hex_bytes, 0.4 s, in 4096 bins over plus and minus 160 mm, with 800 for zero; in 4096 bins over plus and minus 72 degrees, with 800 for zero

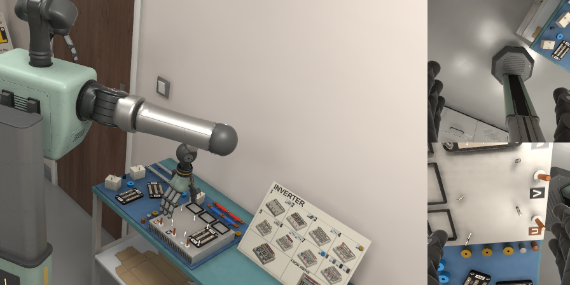R 23 1108 1456, 0 100 -1, -71 -1 -71, 123, tips 0 -71 145, 23 69 147, 0 70 147, -23 69 147. L -523 692 1796, 0 100 0, 94 0 -33, 126, tips 0 76 145, 23 -74 147, 0 -74 147, -23 -74 147. Base. Camera 1239, 7 49 87, 99 -14 0

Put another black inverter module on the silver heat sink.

3808667FC8008008000638008008008008008008008008008008008007FE7FB800800800800000800800800800800800800800800800800800800800800
